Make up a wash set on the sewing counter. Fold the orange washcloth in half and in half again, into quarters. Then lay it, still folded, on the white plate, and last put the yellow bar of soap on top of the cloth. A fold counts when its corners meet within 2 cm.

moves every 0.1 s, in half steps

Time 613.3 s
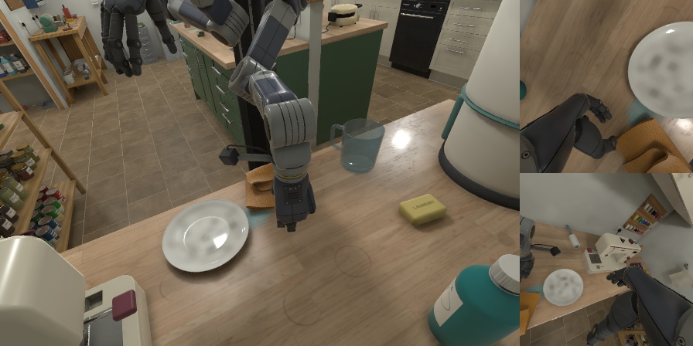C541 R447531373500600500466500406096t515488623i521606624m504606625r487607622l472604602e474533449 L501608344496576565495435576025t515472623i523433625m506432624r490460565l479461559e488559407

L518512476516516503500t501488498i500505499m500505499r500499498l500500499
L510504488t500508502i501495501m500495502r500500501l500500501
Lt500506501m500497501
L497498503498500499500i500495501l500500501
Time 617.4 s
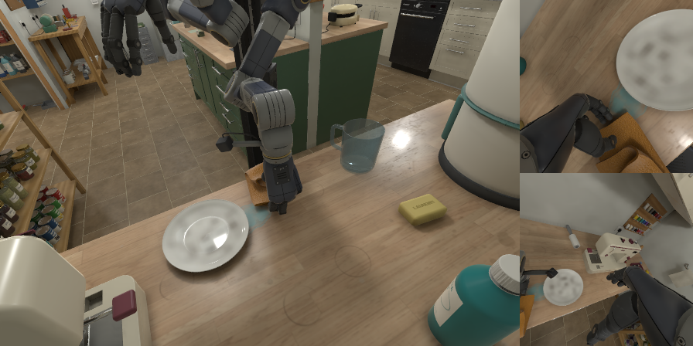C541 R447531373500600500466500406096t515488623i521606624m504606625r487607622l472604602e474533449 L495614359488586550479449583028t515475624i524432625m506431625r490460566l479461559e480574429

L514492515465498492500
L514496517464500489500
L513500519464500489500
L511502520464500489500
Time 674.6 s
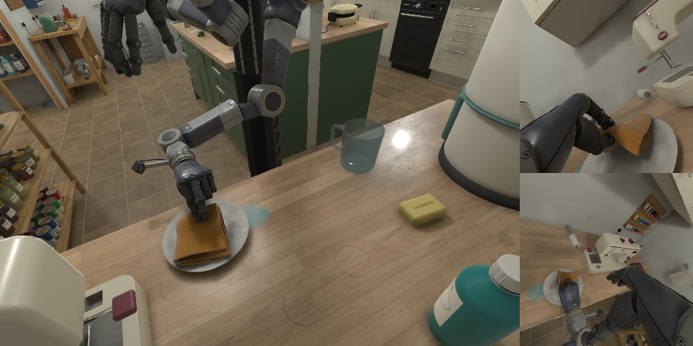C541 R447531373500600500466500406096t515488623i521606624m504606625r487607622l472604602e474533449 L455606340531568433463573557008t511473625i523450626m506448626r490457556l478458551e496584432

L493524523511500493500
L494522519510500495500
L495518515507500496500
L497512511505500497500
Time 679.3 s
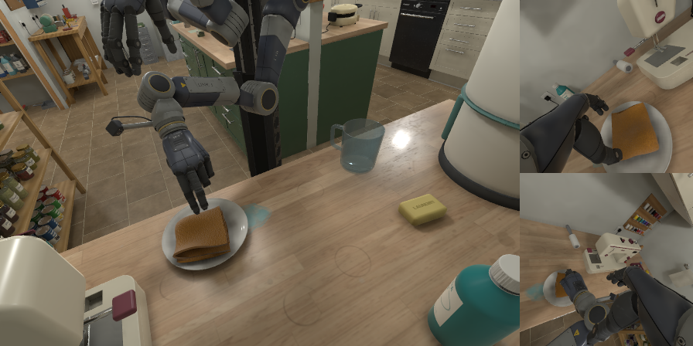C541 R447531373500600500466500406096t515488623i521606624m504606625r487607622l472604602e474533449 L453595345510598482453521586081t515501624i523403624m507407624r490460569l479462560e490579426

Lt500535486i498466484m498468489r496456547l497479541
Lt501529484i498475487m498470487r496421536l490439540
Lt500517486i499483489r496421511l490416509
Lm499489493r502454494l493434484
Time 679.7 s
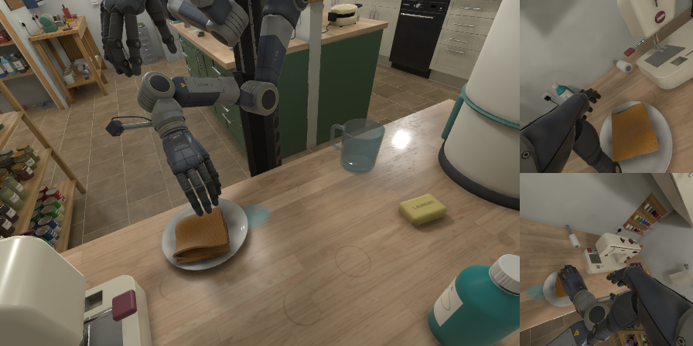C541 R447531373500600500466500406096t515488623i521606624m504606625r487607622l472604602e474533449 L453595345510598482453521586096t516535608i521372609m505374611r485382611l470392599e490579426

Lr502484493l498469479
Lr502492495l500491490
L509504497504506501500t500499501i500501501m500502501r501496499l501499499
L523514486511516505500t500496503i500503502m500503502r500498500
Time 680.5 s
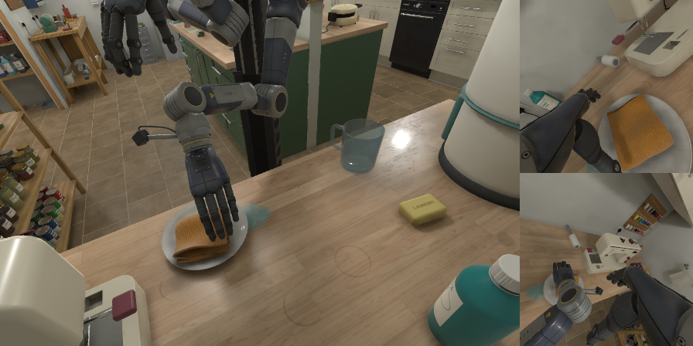C541 R447531373500600500466500406096t515488623i521606624m504606625r487607622l472604602e474533449 L462605339503600494471507595096t515533609i521373609m504372611r487372607l470377586e497582427

L510556495505508504500t500502499i500499499m500501500
L502554499t500501500i500500501
L501544502t500501499m500499500
L499534504
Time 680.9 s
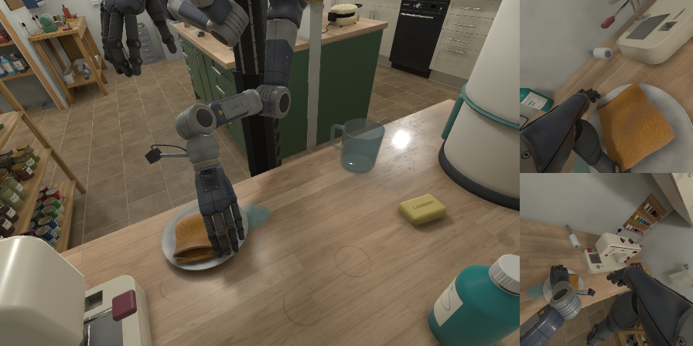C541 R447531373500600500466500406096t515488623i521606624m504606625r487607622l472604602e474533449 L462616339501600495473505596096t515534609i521373610m504373611r487372607l470377586e500584429

L499520502
hold
hold
L499498504
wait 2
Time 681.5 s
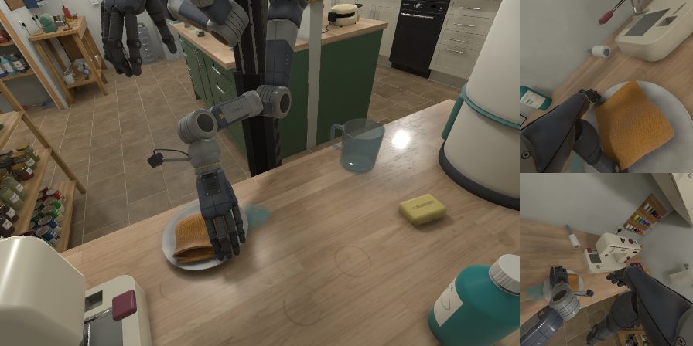C541 R447531373500600500466500406096t515488623i521606624m504606625r487607622l472604602e474533449 L462618339501600495473505596096t515534609i521373610m504372611r487372607l470377586e500585430

hold
hold
L499496502
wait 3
L498498506t500493506i500509507m500509507r500509507l502504505
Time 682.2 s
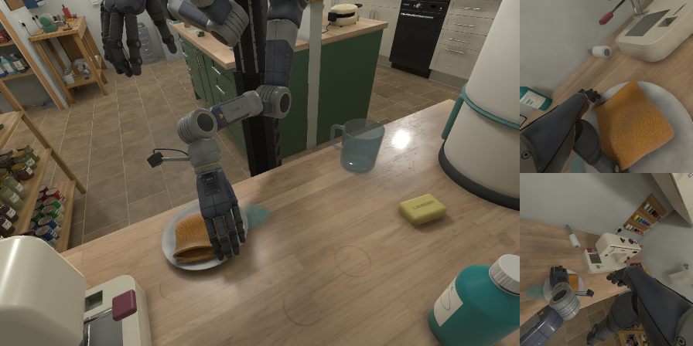C541 R447531373500600500466500406096t515488623i521606624m504606625r487607622l472604602e474533449 L462617339501600495473505596096t515533609i521373610m504372611r487372607l470377586e500585430

L498496508502500499500t500488509i500513510m500513510r500513509l502508508
L498496508i500513509m500513509r500513509l502508509
L498496508502500501500t500492504i500507504m500507504r500505504l501508508
L497500510504500501500t500496502m500505502r500503502l500503503
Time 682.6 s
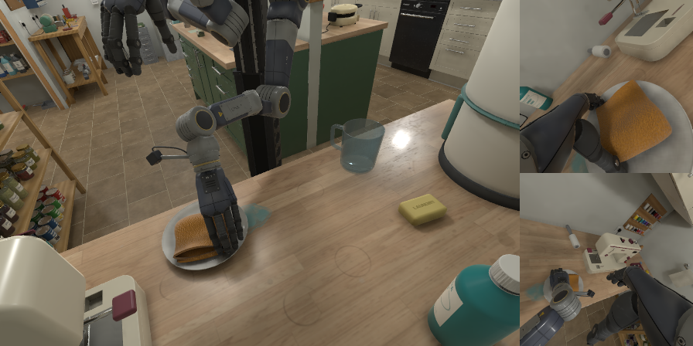C541 R447531373500600500466500406096t515488623i521606624m504606625r487607622l472604602e474533449 L462617340501600496473504596096t515521618i521387620m504385620r487385617l472387596e500584430

L496498507m500502501l500503503
L496496505t500503499i500503501m500502501r500507504l500507505
L498496508502500501500t500501499i500507503m500505502r500509505l500508506
L498496508t500495501i500510505m500507503r500509504l500507505
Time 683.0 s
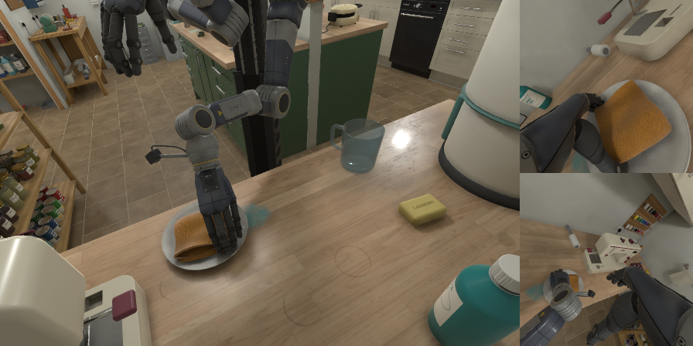C541 R447531373500600500466500406096t515488623i521606624m504606625r487607622l472604602e474533449 L462616341501600498473502596096t515521618i521391622m504388622r488391621l472394601e500584430

L498496508502500501500t500493502i500509504
Lt500493502i500507503m500505502r500504500l500503502
Lt500498501i500504502m500503502r500504500l500503502
Lt500499501i500503502m500504502r500506500l500504502
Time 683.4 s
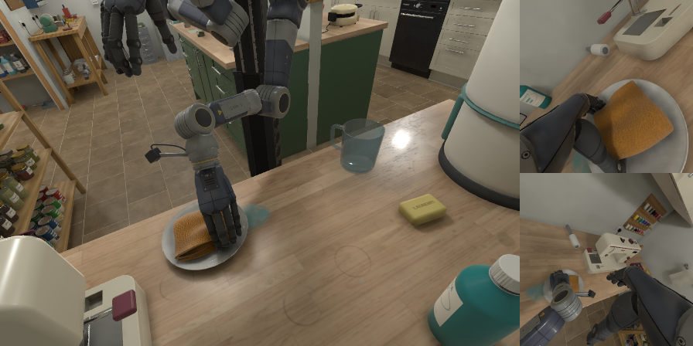C541 R447531373500600500466500406096t515488623i521606624m504606625r487607622l472604602e474533449 L461616341501600499473501596096t515515620i521398625m504395625r488398621l472399604e500584430

Lm500504501r500505500l500504502
Lt500501500r500504500
Li500501500
Lt500502500
Lt500503499i500496498m500496498r500495499l500496498
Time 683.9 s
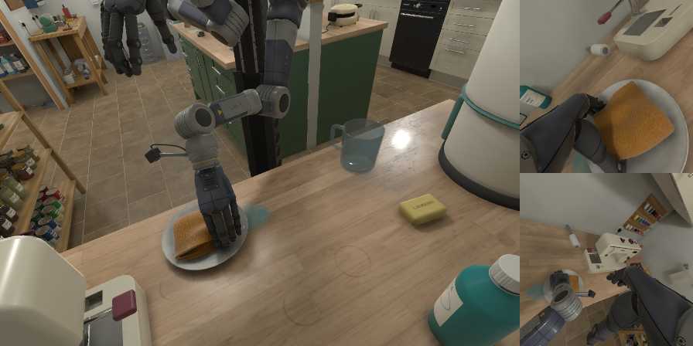C541 R447531373500600500466500406096t515488623i521606624m504606625r487607622l472604602e474533449 L461616341501600499473501596096t515516620i521399626m504398626r488402621l472402606e500584430

Lt499507497i500486494m500487494r500486496l501490494
Lt500510494i500485492m500486493r500479492l500482487
Lt500509495i500484491m500486493r500484494l500486490
Lt498505497m500491495r500488494
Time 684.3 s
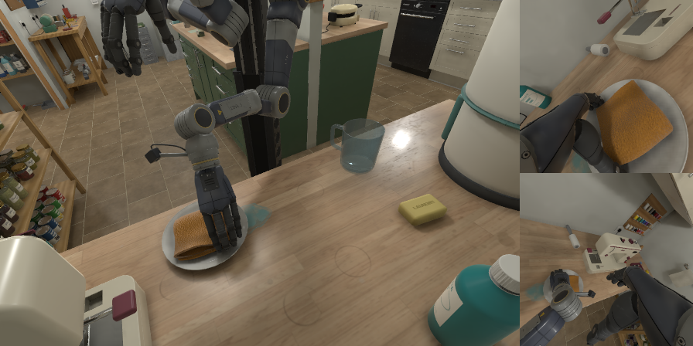C541 R447531373500600500466500406096t515488623i521606624m504606625r487607622l472604602e474533449 L461616341501600499473501596096t515526615i521384618m504384619r488383615l472386595e500584430

Lt500502498i500494496m500494497l500495496
hold
hold
hold
hold
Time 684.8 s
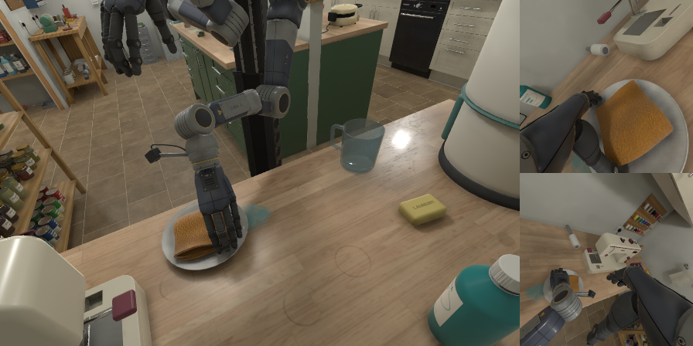C541 R447531373500600500466500406096t515488623i521606624m504606625r487607622l472604602e474533449 L461616341501600499473501596096t515527614i521379614m504378616r487378612l472383592e500584430

L499484502
L499466502e502494486
L503446503
L511436503500502500500
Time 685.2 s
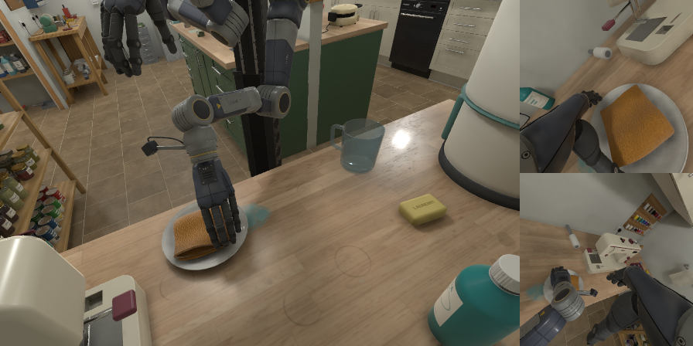C541 R447531373500600500466500406096t515488623i521606624m504606625r487607622l472604602e474533449 L462610341501600499473502596096t515527614i521379614m504378616r487378612l472383592e500584428

L528436504502502501500
L544444505
L555450504502502501500
L559456505
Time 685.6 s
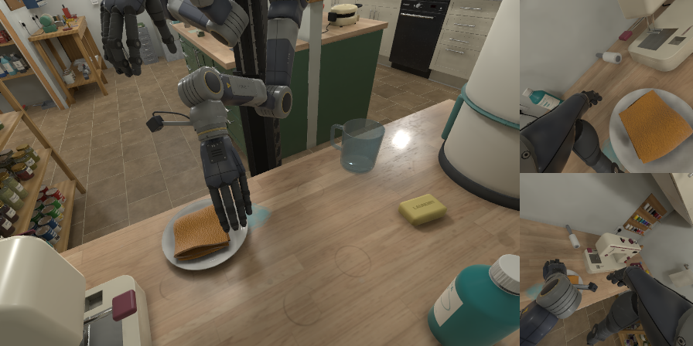C541 R447531373500600500466500406096t515488623i521606624m504606625r487607622l472604602e474533449 L470597342500600500474500597096t515527614i521378614m504378616r488378612l472383592e502583426

L563464506500502500500
L565470507500502500500
L567474508
L563478506500502500500
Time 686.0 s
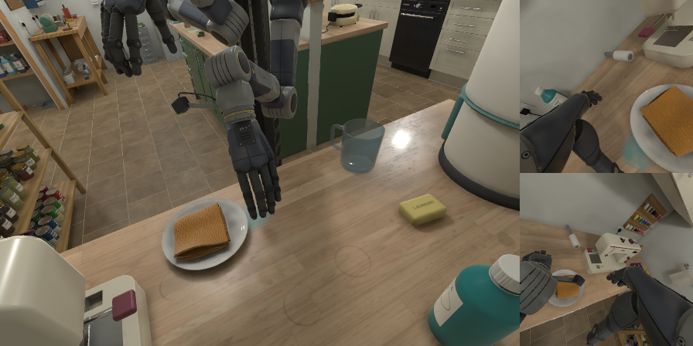C541 R447531373500600500466500406096t515488623i521606624m504606625r487607622l472604602e474533449 L485590343500600500475500597096t515527614i521378614m504378616r488378612l472383592e506584426

L554484508
L544486507
L525492506
L508496502
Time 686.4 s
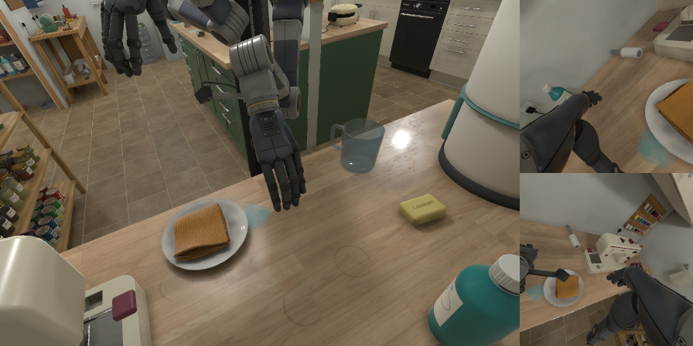C541 R447531373500600500466500406096t515488623i521606624m504606625r487607622l472604602e474533449 L495588343500600500476500597096t515527614i521378614m504378616r488378612l472383592e509585427

hold
hold
hold
R499490504e498490499 L499488504e501488498
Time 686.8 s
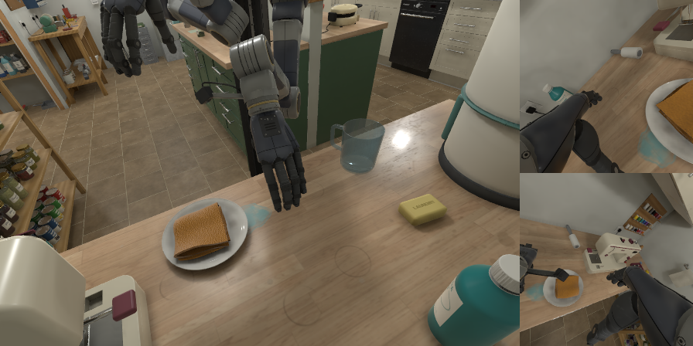C541 R447531373500600500466500406096t515488623i521606624m504606625r487607622l472604602e474533449 L495588343500600500476500597096t515527614i521378614m504378616r488378612l472383592e509585427

R499474504e498474499 L499474504e501472498
R499458504e499460498 L499458504500502500500e499460496
R499450504e497454495 L499450504e498456493
R499448504e497452495 L499448502e498454491
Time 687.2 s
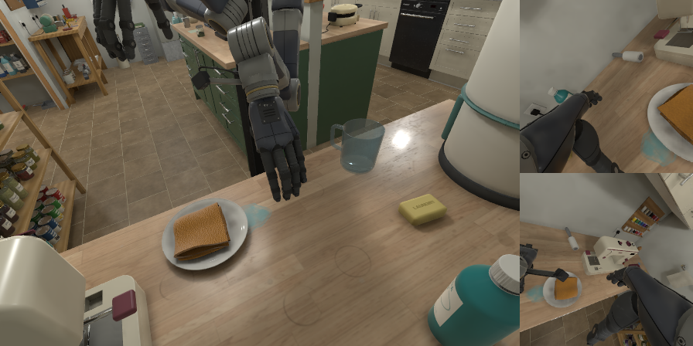C541 R447523373500600500466500406096t515488623i521606624m504606625r487607622l472604602e474526449 L495580343500600500477500597096t515527614i521378614m504378616r488378612l472383592e509578426

R499454504e499456498 L498454501e499456496
R497468503e500466500 L497466503e501460502
R499484504e499482502 L499484504e502474507
R499496504
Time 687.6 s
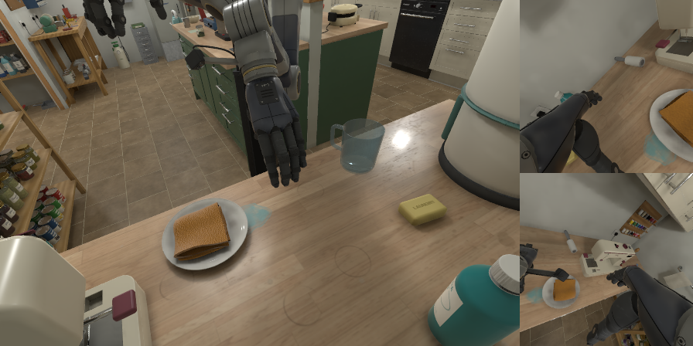C541 R447516373500600500466500406096t515488623i521606624m504606625r487607622l472604602e474518449 L495573343500600500477500597096t515527614i521378614m504378616r488378612l472383592e509570427

hold
hold
hold
L524500503t501498502i500504503m500504503r500504503l500504503
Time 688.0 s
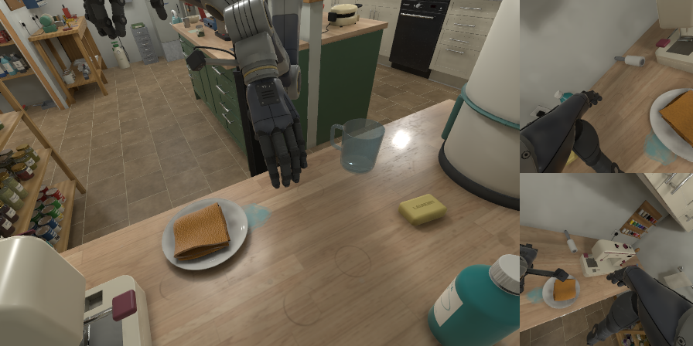C541 R447516373500600500466500406096t515488623i521606624m504606625r487607622l472604602e474519449 L495573343500600500477500597096t515527614i521378614m504378616r488378612l472383592e509570427

L555506504t501490507i500512508m500512508r500512508l500512509
L578510505500498500500t500488507i500513508m500513508r500512508l500512509
L591512504i500513507m500513506r500513507l500511507
L595514504t500494503i500513505m500513503r500513503l500510505
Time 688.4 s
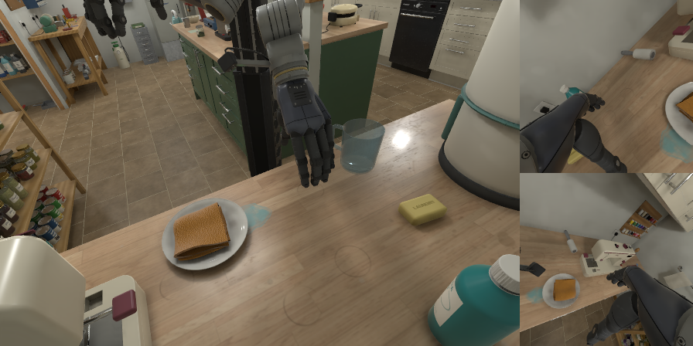C541 R447516373500600500466500406096t515488623i521606624m504606625r487607622l472604602e474519449 L510575343500600500476500597096t515517621i521391622m504391624r488390620l473398604e514572429

L597514504t500497502i500511503m500512501r500513501l500505503
L597512504t500494503i500508502m500511501r500512500l499503501
L597512504498498499500t500487502i500506500m500505500r500505500
L597514504t500488502i500504500m500504500r500503500
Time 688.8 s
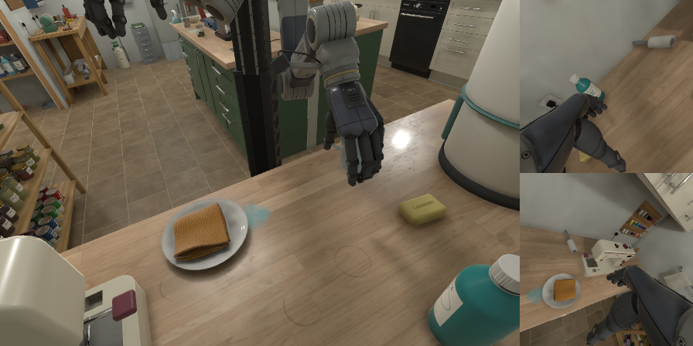C541 R447516373500600500466500406096t515488623i521606624m504606625r487607622l472604602e474519449 L532579343500600500476500597090t515509624i521403626m504404625r488405621l473408608e519573431

L597516504t500494501i500504500
L597514504t500496500
L597512504501498498500i500502500m500501500
L596512502t500499500i500500499
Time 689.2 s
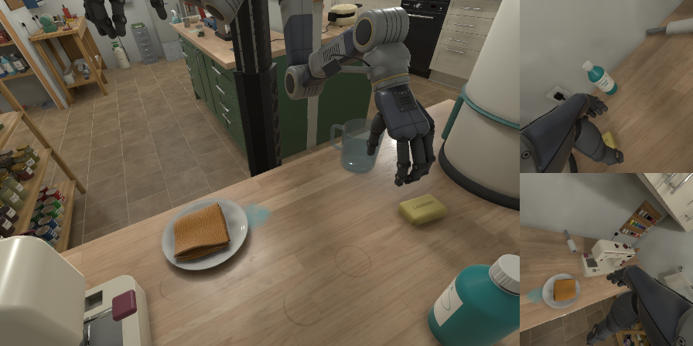C541 R447516373500600500466500406096t515488623i521606624m504606625r487607622l472604602e474519449 L554582343500600500475500597078t515500625i521407626m504406625r488406621l473409608e524572430

L593516503t500498500i500502500m500502500
L586528505t500500499i500499500m499500500
L574540504498498499500m500499500
L549550502m500499500
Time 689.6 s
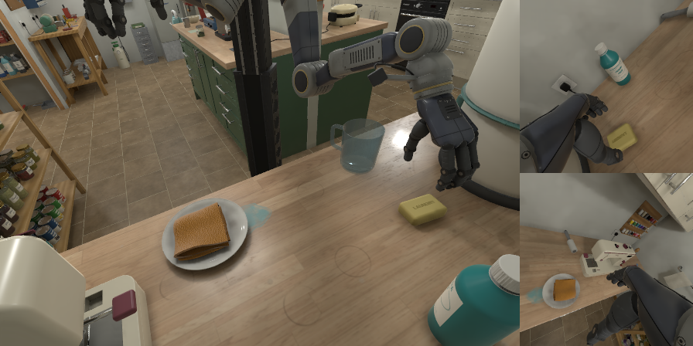C541 R447516373500600500466500406096t515488623i521606624m504606625r487607622l472604602e474519449 L573589343500600500474500597077t515499624i521407625m504407625r488406621l473409608e530570427

L526556504
L510552503
L501542502t500500501
L499524504
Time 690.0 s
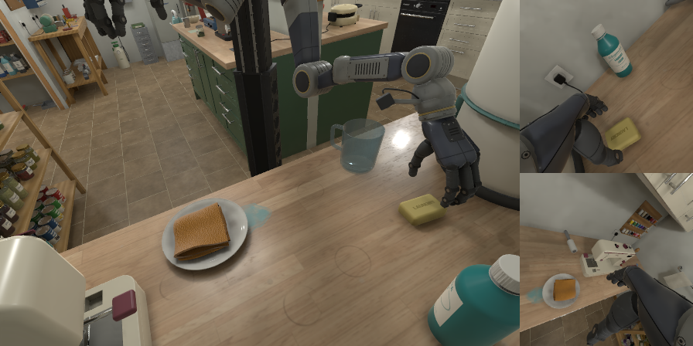C541 R447516373500600500466500406096t515488623i521606624m504606625r487607622l472604602e474519449 L577600343500600500474500597078t515500624i521407625m504406625r488406621l473409608e530571430

hold
hold
hold
L483474495t500509499i500491500m500491500r500492500l500493497
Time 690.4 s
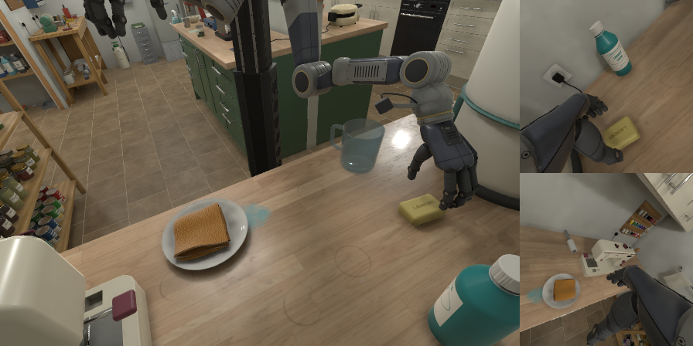C541 R447516373500600500466500406096t515488623i521606624m504606625r487607622l472604602e474519449 L576601343500600500474500597078t515500625i521406626m504406625r488406621l473408608e530571430

L464452489t500517496i500483496m500482498r500483498l499483491
L437446487t500520493i500478491m500480494r500480494l500479487
L416456489t501519491i500481489m500485493
L404474494i500489492m500489493r500490494
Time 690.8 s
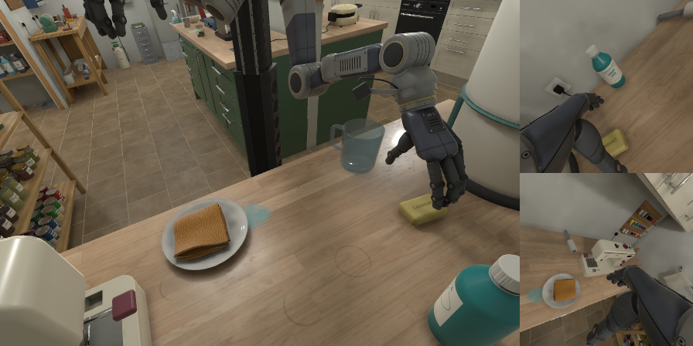C541 R447516373500600500466500406096t515488623i521606624m504606625r487607622l472604602e474519449 L562591340500600499474501597096t516523617i521382617m504385619r488385616l473390598e527571429

L399492501t498506496i500495496r500493496
L396502504t499502498m500496498
L396502504498500499500l499496497
L396504504
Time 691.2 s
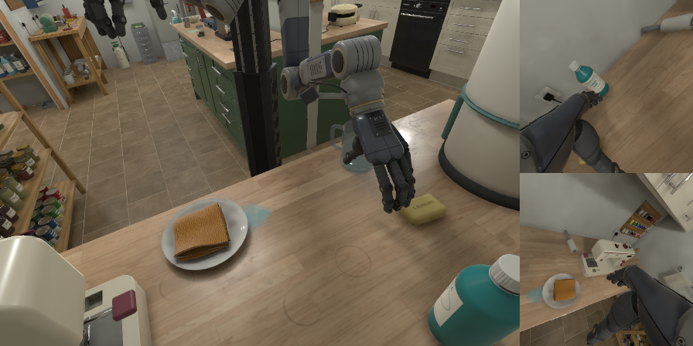C541 R447516373500600500466500406096t515488623i521606624m504606625r487607622l472604602e474519449 L539592340501600499474501596096t515526615i521380615m504380616r488379613l473388597e520574434

L396504504l499496497
L396504504l499496496
L394504504
L396504504
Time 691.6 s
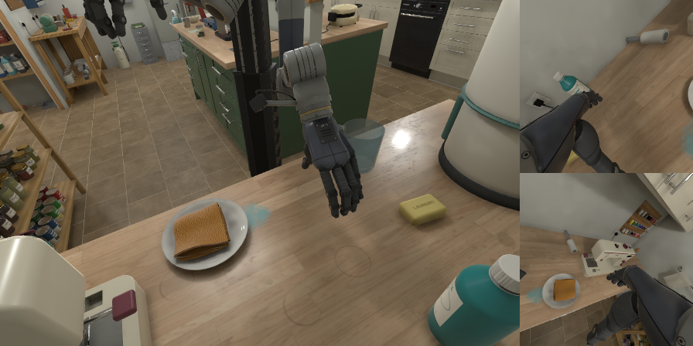C541 R447516373500600500466500406096t515488623i521606624m504606625r487607622l472604602e474519449 L517593341501600499474502596096t515527614i521380615m504380616r488379613l472386595e516575438

L396504506498500499500
L396502504
L396502504
L394502504
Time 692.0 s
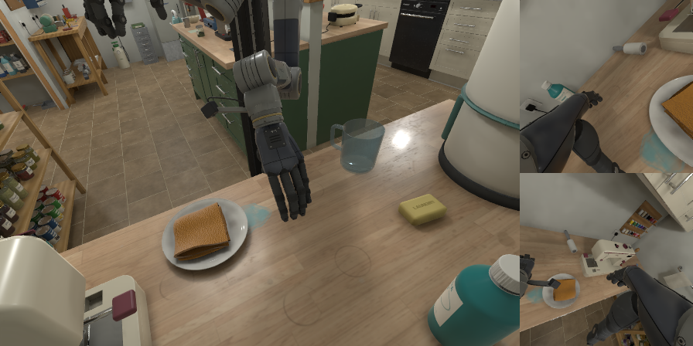C541 R447516373500600500466500406096t515488623i521606624m504606625r487607622l472604602e474519449 L494594341501600498474503596096t515527614i521380615m504380616r488379613l473386595e511575437

L396504504
L396506504498498501500
L401510504
L414524501
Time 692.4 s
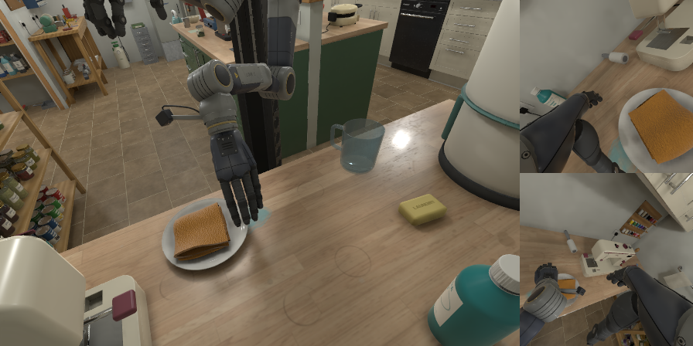C541 R447516373500600500466500406096t515488623i521606624m504606625r487607622l472604602e474519449 L472596342501600497473503596096t515527614i521380615m504380616r488379613l473386595e504572433

L432540498
L453550496
L471550493
L483542495
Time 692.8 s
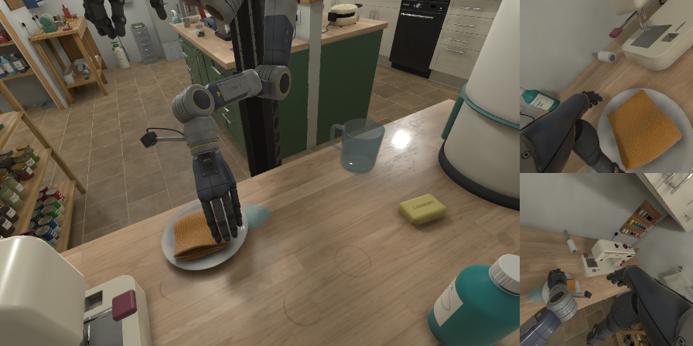C541 R447516373500600500466500406096t515488623i521606624m504606625r487607622l472604602e474519449 L463607340501600497473503596096t515527614i521380615m504380616r488379613l473386595e501570431

L490530497
L494516500
hold
hold
hold
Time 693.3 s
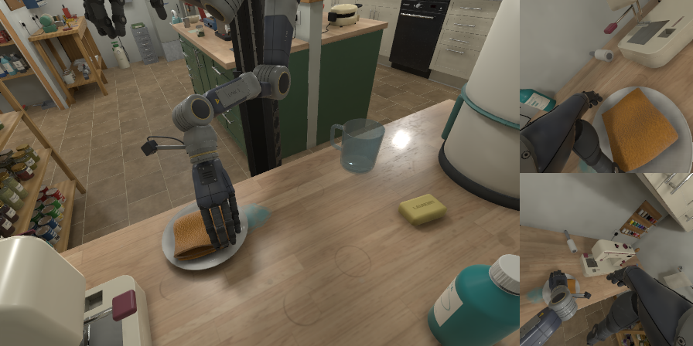C541 R447516373500600500466500406096t515488623i521606624m504606625r487607622l472604602e474519449 L462610340501600497473503596096t515527614i521380615m504380616r488379613l473385595e500570431

L501504502
L502510501
L500514500
L499512502
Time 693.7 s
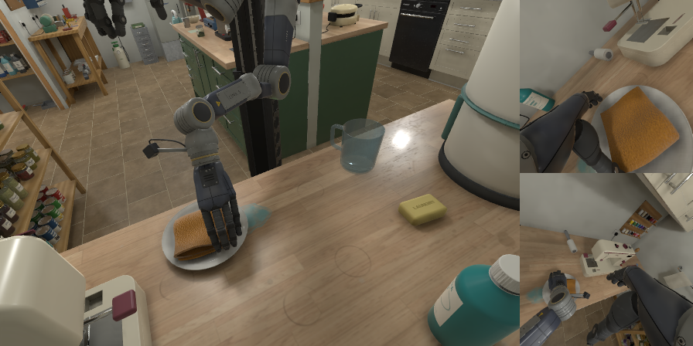C541 R447516373500600500466500406096t515488623i521606624m504606625r487607622l472604602e474519449 L462613339501600497473503596096t515527614i521380615m504380616r488379613l472385594e501570431

L499510502
L499510502
L499510504
L499508504
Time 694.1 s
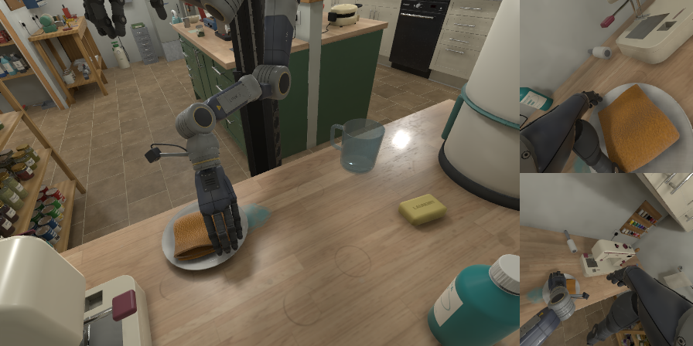C541 R447516373500600500466500406096t515488623i521606624m504606625r487607622l472604602e474519449 L462615339501600497473503596096t515527614i521380615m504380616r488379613l472385594e501570432

L499506502
L499504502
L499504502
L499504504
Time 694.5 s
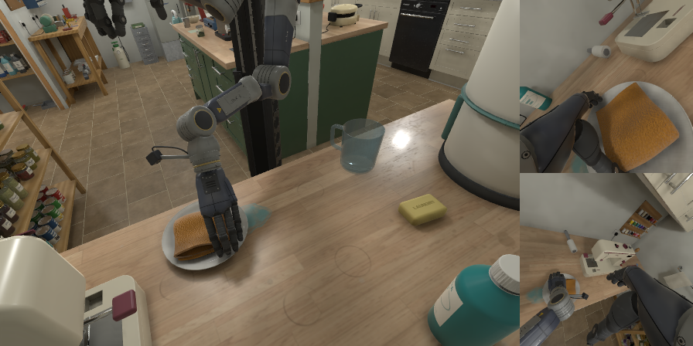C541 R447516373500600500466500406096t515488623i521606624m504606625r487607622l472604602e474519449 L462616339501600497473503596096t515527614i521380615m504380616r488379613l472385594e501570432

L499502504
hold
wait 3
L501502502
hold
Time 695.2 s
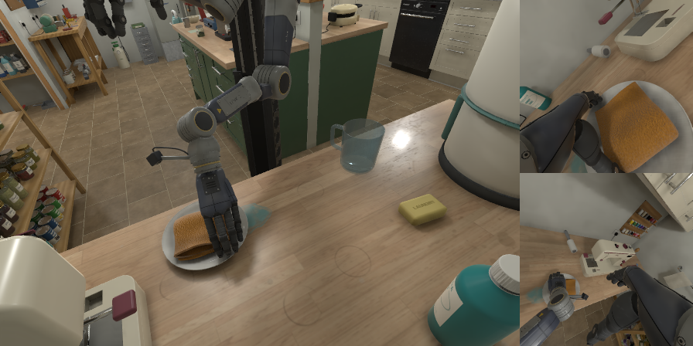C541 R447516373500600500466500406096t515488623i521606624m504606625r487607622l472604602e474519449 L462617339501600496473504596096t515527614i521380615m504379616r488379613l472385594e501571432

hold
Lm500501501
hold
Lt500497502i500504503m500504503r500504503l499504503
L498500506502500499500t500488507i500512508m500512508r500512508l500509507
L498498508t500488507l500505504
L498498508t500490506i500507504m500508505r500505503l500504503
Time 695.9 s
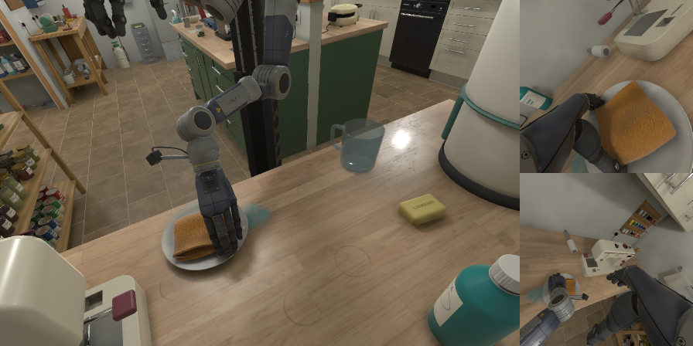C541 R447516373500600500466500406096t515488623i521606624m504606625r487607622l472604602e474519449 L462617340502600497473504596096t515518620i521389622m504388622r488387619l472393600e501571432

L498500508504500501500i500504502m500505502r500506502
L497500510t500501499i500507503m500507502r500511503l500506504
L499498510504500501500t500499499i500509503r500515503l500508504
L500498508504500501500m500506501l500507504
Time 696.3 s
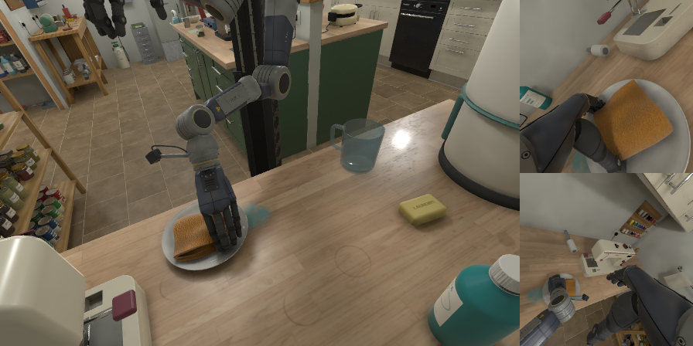C541 R447516373500600500466500406096t515488623i521606624m504606625r487607622l472604602e474519449 L462616341502600498473502596096t515515621i521396625m504394625r488397622l472399604e501571432

L498498508i500505501r500506500
L498498508503500503500
Lt501500500i500501500
L499498504t500501500
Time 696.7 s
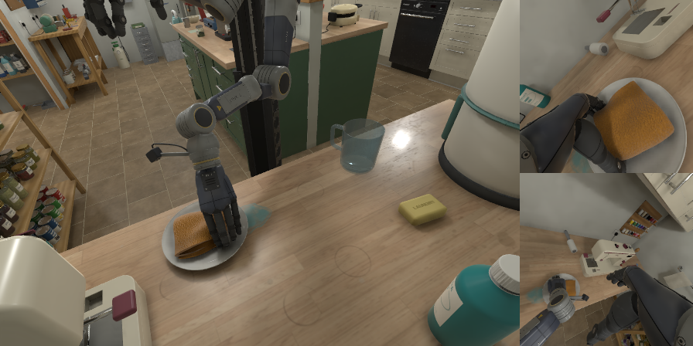C541 R447516373500600500466500406096t515488623i521606624m504606625r487607622l472604602e474519449 L462616342500600500473500596096t515514621i521400625m504397625r488403622l472402606e501571432

Ll500501500
Lt500501500
Lr500501500
L499498504
